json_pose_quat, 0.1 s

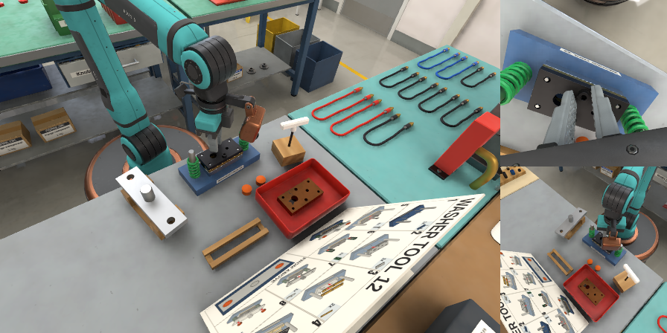R 451 135 75, 1 0 -100, -70 71 -1, 19. Camera 892 -63 575, -51 37 -77, 52 85 6
{"arm": {"position": [0.451, 0.135, 0.075], "rotation": [0.007, -0.381, 0.925, -0.001], "gripper": 0.019}}

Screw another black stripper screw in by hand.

{"arm": {"rotation": [0.006, -0.395, 0.919, 0.001]}}
